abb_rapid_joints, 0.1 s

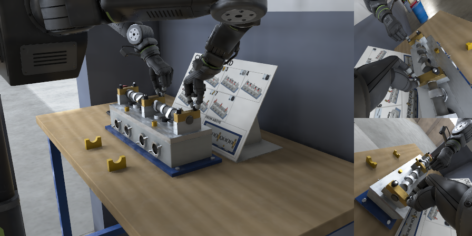R joints 96 48 -117 111 116 -40 -52, 425 -100 173, 0 -1 -100, -11 99 -1, 2, tips 12 29 103, 13 50 105, 5 37 59, -8 34 53, -18 33 48. L joints 105 48 -128 118 96 -26 -16, 428 103 173, 0 2 -100, -25 97 2, 0, tips 13 -31 104, 14 -51 105, 5 -37 57, -8 -34 51, -17 -33 46. Torso joints 831. Base. Camera -124 -907 442, 50 82 -30, 85 -53 -3
T_ROB_R: MoveAbsJ [96.5,47.5,-116.9,110.7,116.4,-40.1,-52.1], vmax, fine, tool0;
T_ROB_R: g_MoveTo 1.6;
T_ROB_R: Set_thumb [11.8,29.3,103.4];
T_ROB_R: Set_index [13.1,49.8,105.3];
T_ROB_R: Set_middle [5.3,37.2,58.6];
T_ROB_R: Set_ring [-8.1,33.6,52.6];
T_ROB_R: Set_little [-17.6,33.0,47.7];
T_ROB_L: MoveAbsJ [105.3,47.9,-128.4,118.3,96.2,-26.0,-15.6], vmax, fine, tool0;
T_ROB_L: g_MoveTo 0.5;
T_ROB_L: Set_thumb [12.6,-30.9,104.1];
T_ROB_L: Set_index [13.8,-51.3,105.4];
T_ROB_L: Set_middle [5.2,-36.6,57.5];
T_ROB_L: Set_ring [-7.9,-33.7,51.4];
T_ROB_L: Set_little [-17.4,-33.1,46.0];
Set_torso [831.1];
Set_base [0.0,0.0,0.0];

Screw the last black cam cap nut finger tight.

T_ROB_R: MoveAbsJ [104.4,48.3,-127.5,118.6,95.0,-26.1,-14.2], vmax, fine, tool0;
T_ROB_R: g_MoveTo 0.0;
T_ROB_R: Set_thumb [13.8,41.4,99.3];
T_ROB_R: Set_index [15.2,35.3,100.0];
T_ROB_R: Set_middle [5.3,37.2,55.6];
T_ROB_R: Set_ring [-8.1,33.6,50.6];
T_ROB_R: Set_little [-16.7,33.1,46.6];
T_ROB_L: MoveAbsJ [96.1,47.6,-116.3,109.9,117.3,-41.1,-53.5], vmax, fine, tool0;
T_ROB_L: g_MoveTo 0.0;
T_ROB_L: Set_thumb [13.6,-43.6,99.6];
T_ROB_L: Set_index [15.7,-36.6,100.2];
T_ROB_L: Set_middle [5.2,-36.5,56.1];
T_ROB_L: Set_ring [-8.0,-33.7,50.5];
T_ROB_L: Set_little [-17.4,-32.9,45.1];
Set_torso [832.0];
